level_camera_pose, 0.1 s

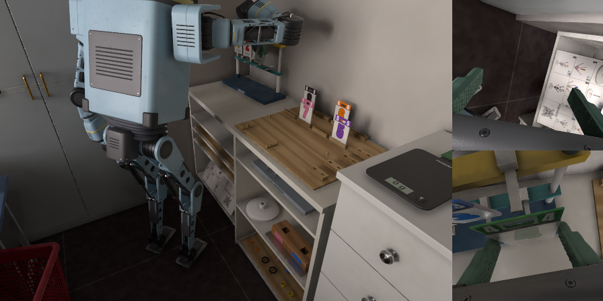R 157 394 1503, 35 91 23, 55 0 -83, 74. L -533 994 1411, 45 80 39, 72 -58 37, 110. Base. Camera 1435, -1 55 84, 100 3 0
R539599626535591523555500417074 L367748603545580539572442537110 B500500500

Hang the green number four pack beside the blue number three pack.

R541599627535591523555500417064
